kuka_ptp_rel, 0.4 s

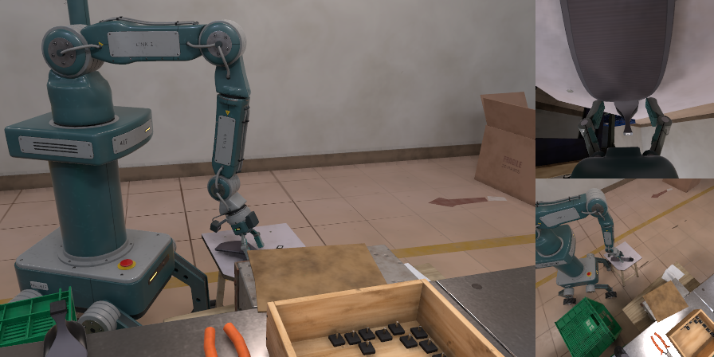R joints -6 80 107 14 -35 4, 469 21 499, 46 -9 -88, 20 98 0, 56. Base. Camera 690 -955 1115, -18 91 -37, 98 20 2

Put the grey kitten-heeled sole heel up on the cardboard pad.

PTP_REL {A1 0.23, A2 1.05, A3 -1.53, A4 -0.02, A5 0.46, A6 -0.26}
